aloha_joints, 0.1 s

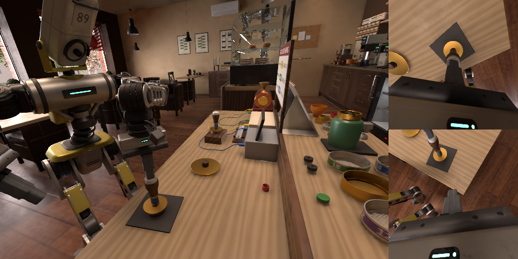R joints 58 65 -46 106 -83 75 -26, 468 -240 177, 28 50 -82, 87 -48 0, 0. L joints 84 -3 -73 50 -106 99 27, 538 -23 133, 1 0 -100, -41 -91 0, 0. Torso joints 331. Base. Camera 899 -241 406, -62 70 -36, 77 64 -6
[1.464, -0.056, -1.273, 0.876, -1.856, 1.727, 0.473, 0.00, 1.019, 1.137, -0.810, 1.855, -1.457, 1.316, -0.450, 0.00, 0.331, 0.000, 0.000, 0.000]

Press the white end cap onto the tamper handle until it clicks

[1.436, -0.065, -1.289, 0.850, -1.862, 1.702, 0.458, 0.00, 1.025, 1.128, -0.811, 1.842, -1.457, 1.324, -0.453, 0.00, 0.329, 0.000, 0.000, 0.000]
